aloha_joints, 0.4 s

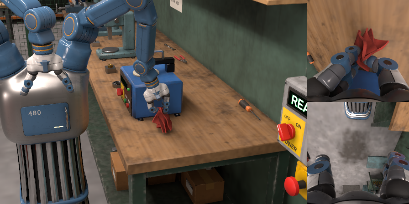R joints -25 37 4 97 -24 58 -46, 447 17 1208, 0 0 -100, 0 100 0, 115, tips 0 -72 116, 15 70 117, -15 70 117. L joints 24 44 -43 138 -9 -28 45, 169 486 960, 2 36 -93, -6 -93 -36, 3, tips 0 21 114, 20 -4 117, -15 -5 118. Torso joints 361. Camera 1710 8 1682, -88 25 -40, 27 96 0
[0.425, 0.770, -0.753, 2.404, -0.149, -0.491, 0.794, 0.02, 0.000, 0.021, 0.114, 0.020, -0.004, 0.117, -0.015, -0.005, 0.118, -0.443, 0.640, 0.071, 1.699, -0.412, 1.019, -0.811, 1.00, 0.000, -0.072, 0.116, 0.015, 0.070, 0.117, -0.015, 0.070, 0.117, 0.361]

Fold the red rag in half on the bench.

[0.216, 0.966, -0.842, 2.357, 0.348, -0.454, 0.934, 0.00, 0.000, 0.012, 0.110, 0.016, 0.004, 0.113, -0.015, 0.005, 0.112, -0.444, 0.640, 0.071, 1.700, -0.412, 1.018, -0.809, 1.00, 0.000, -0.072, 0.116, 0.015, 0.070, 0.117, -0.015, 0.070, 0.117, 0.361]
